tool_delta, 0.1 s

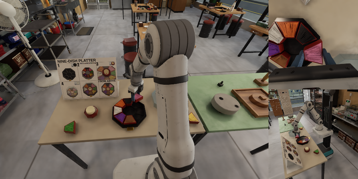R 11 597 533, 0 100 0, 56 0 83, 55. Base. Camera 1486, 0 70 71, 100 0 0

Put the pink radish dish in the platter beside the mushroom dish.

R494489507501500511490 B500500500
